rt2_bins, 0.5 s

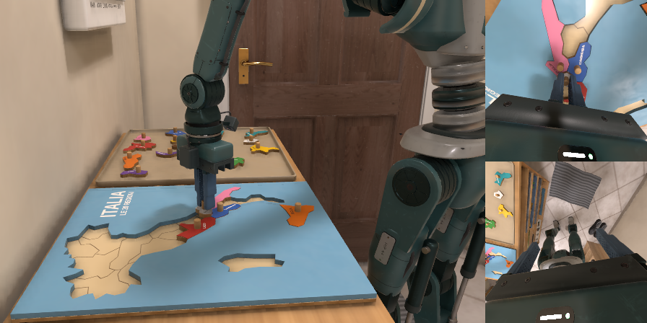R 332 -120 386, 0 0 -100, 0 -100 0, 110. L 132 579 39, 0 0 -100, -99 -12 0, 10. Base. Camera -531 973 375, 77 -55 -32, -59 -81 0

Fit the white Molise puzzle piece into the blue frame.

0 128 128 128 128 128 128 0 128 128 125 128 128 128 255 128 128 128
